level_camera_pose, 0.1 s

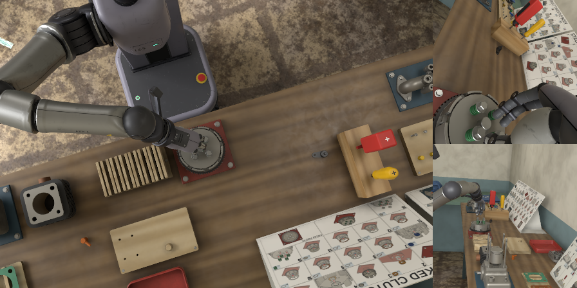R -65 973 118, 0 100 0, 96 0 -29, 18, tips 13 24 104, 20 55 106, 5 55 105, -8 34 55. Base. Camera 1122, 0 99 11, 100 0 0
R484743280500600500596500471018t500500500i500500500m500500500r500500500 B500500500

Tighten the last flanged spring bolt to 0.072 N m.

R484750280500600500595500469018t500500501m500499500
